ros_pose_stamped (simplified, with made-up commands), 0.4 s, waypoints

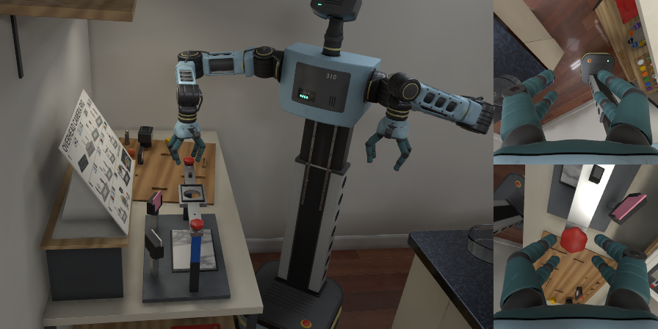R 456 -319 256, 0 1 -100, 83 -55 0, 52, tips 19 -34 131, 19 34 131, -19 34 131, -19 -34 131. L 361 300 400, 0 0 -100, 0 -100 0, 60, tips 19 38 131, 19 -38 131, -19 -37 131, -19 38 131. Base. Camera 1647 449 978, -81 -37 -46, -45 89 9
right_pose: {position: {x: 0.4555, y: -0.3191, z: 0.2557}, orientation: {x: -0.881, y: -0.472, z: -0.003, w: 0.001}}
right_gripper: {position: 0.0523}
right_thumb: {thumb_x: 0.0190, thumb_y: -0.0342, thumb_z: 0.1312}
right_index: {index_x: 0.0186, index_y: 0.0343, index_z: 0.1311}
right_middle: {middle_x: -0.0186, middle_y: 0.0336, middle_z: 0.1313}
right_ring: {ring_x: -0.0186, ring_y: -0.0342, ring_z: 0.1314}
left_pose: {position: {x: 0.3613, y: 0.3000, z: 0.3999}, orientation: {x: 1.000, y: 0.000, z: 0.000, w: 0.001}}
left_gripper: {position: 0.0602}
left_thumb: {thumb_x: 0.0186, thumb_y: 0.0384, thumb_z: 0.1308}
left_index: {index_x: 0.0186, index_y: -0.0380, index_z: 0.1310}
left_middle: {middle_x: -0.0186, middle_y: -0.0374, middle_z: 0.1312}
left_ring: {ring_x: -0.0186, ring_y: 0.0376, ring_z: 0.1310}
base: {forward: 0.0000, left: 0.0000, turn_left: 0.000}

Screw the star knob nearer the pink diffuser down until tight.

right_pose: {position: {x: 0.4664, y: -0.3220, z: 0.2552}, orientation: {x: -0.679, y: -0.734, z: -0.002, w: 0.001}}
right_gripper: {position: 0.0520}
right_thumb: {thumb_x: 0.0189, thumb_y: -0.0348, thumb_z: 0.1312}
right_index: {index_x: 0.0186, index_y: 0.0344, index_z: 0.1312}
left_pose: {position: {x: 0.3611, y: 0.3004, z: 0.3998}, orientation: {x: 1.000, y: 0.000, z: 0.000, w: 0.001}}
left_gripper: {position: 0.0603}
left_thumb: {thumb_x: 0.0186, thumb_y: 0.0387, thumb_z: 0.1308}
left_index: {index_x: 0.0186, index_y: -0.0373, index_z: 0.1305}
left_middle: {middle_x: -0.0186, middle_y: -0.0377, middle_z: 0.1312}
left_ring: {ring_x: -0.0186, ring_y: 0.0380, ring_z: 0.1310}
base: {forward: 0.0002, left: 0.0001, turn_left: 0.000}
